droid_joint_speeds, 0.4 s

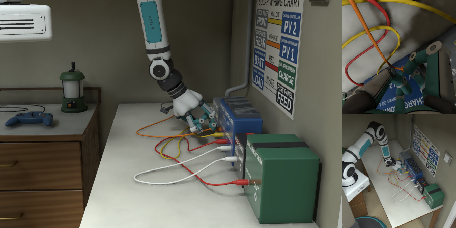R joints -7 68 100 43 -26 -13, 649 -7 44, 52 -24 -82, 75 -34 57, 37, tips 0 28 100, 26 -8 108, 12 20 146, -12 25 147, -25 -8 109. Torso joints 880. Base. Camera -28 -1052 456, 45 85 -28, 89 -46 0

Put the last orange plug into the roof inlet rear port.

[0.00, 0.00, 0.00, 0.00, 0.00, 0.00, 0.75, 0.000, 0.000, 0.000, 0.000, 0.000, 0.000, 0.015, -0.019, 0.000, -0.014, -0.017, 0.000, 0.000, 0.000, 0.000, 0.000, 0.000, 0.000, 0.000]
